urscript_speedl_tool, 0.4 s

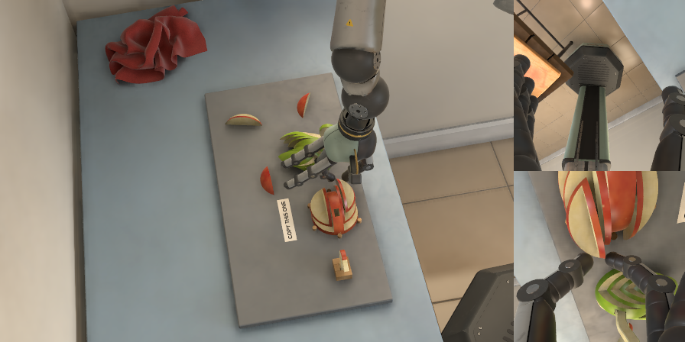R 59 1227 783, -17 99 -1, -98 -17 -9, 11, tips 0 -15 145, 23 98 133, 0 14 146, -23 98 133. L 308 937 271, 0 100 0, -82 0 57, 126, tips 0 76 145, 23 -74 147, 0 -74 147, -23 -74 147. Base. Camera 1270, -6 84 54, 100 8 0

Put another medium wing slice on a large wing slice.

speedl(in_tool([0.011, -0.002, 0.000, -0.02, -0.01, 0.01]), a=5) # right
rq_move(232) # right
set_thumb([0.000, 0.000, 0.000]) # right
set_index([0.000, 0.000, 0.000]) # right
set_middle([0.000, 0.000, 0.000]) # right
set_ring([0.000, 0.000, 0.000]) # right
speedl(in_tool([0.000, 0.000, 0.000, 0.00, 0.00, 0.00]), a=5) # left
rq_move(0) # left
set_thumb([0.000, 0.000, 0.000]) # left
set_index([0.000, 0.000, 0.000]) # left
set_middle([0.000, 0.000, 0.000]) # left
set_ring([0.000, 0.000, 0.000]) # left
set_base([0.000, 0.000, 0.000])
